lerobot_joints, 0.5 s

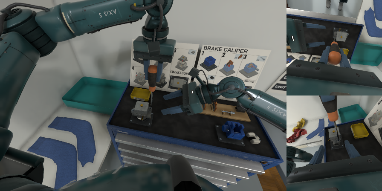R joints 65 40 -72 105 -74 49 -42, 431 13 127, -3 83 -55, 100 4 0, 66. L joints 102 26 -83 95 -78 100 -113, 445 75 234, 1 -1 -100, 7 100 -1, 29. Torso joints 503. Base. Head 15 44. Camera 108 21 474, 70 18 -70, 25 -97 0
{"right_j1.pos": 64.5, "right_j2.pos": 39.9, "right_j3.pos": -71.8, "right_j4.pos": 105.4, "right_j5.pos": -74.1, "right_j6.pos": 49.3, "right_j7.pos": -42.3, "right_grip.pos": 60, "left_j1.pos": 102.3, "left_j2.pos": 26.2, "left_j3.pos": -83.3, "left_j4.pos": 95.4, "left_j5.pos": -78.1, "left_j6.pos": 100.1, "left_j7.pos": -113.2, "left_grip.pos": 27, "t1.pos": 502.8, "forward.pos": 0.0, "left.pos": 0.0, "turn_left.pos": 0.0, "pan.pos": 14.5, "tilt.pos": 44.1}

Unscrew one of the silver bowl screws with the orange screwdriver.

{"right_j1.pos": 64.6, "right_j2.pos": 39.9, "right_j3.pos": -71.7, "right_j4.pos": 105.3, "right_j5.pos": -74.0, "right_j6.pos": 49.4, "right_j7.pos": -42.4, "right_grip.pos": 60, "left_j1.pos": 106.1, "left_j2.pos": 27.4, "left_j3.pos": -88.5, "left_j4.pos": 98.0, "left_j5.pos": -76.0, "left_j6.pos": 95.4, "left_j7.pos": -43.8, "left_grip.pos": 0, "t1.pos": 502.0, "forward.pos": -0.1, "left.pos": -0.1, "turn_left.pos": 0.0, "pan.pos": 14.6, "tilt.pos": 44.1}
